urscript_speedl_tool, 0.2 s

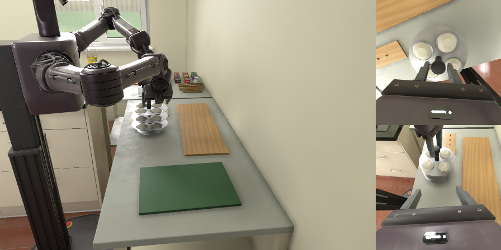R -135 401 1093, -20 71 67, 96 0 29, 90. L -193 447 1284, 0 100 0, -30 0 -95, 45. Base. Camera 1474, 1 42 91, 100 -1 0

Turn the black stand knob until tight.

speedl(in_tool([0.000, 0.000, 0.000, 0.00, 0.00, 0.00]), a=5) # right
rq_move(46) # right
speedl(in_tool([0.000, 0.000, 0.000, 0.00, 0.00, 0.00]), a=5) # left
rq_move(180) # left
set_base([0.000, 0.000, 0.00])
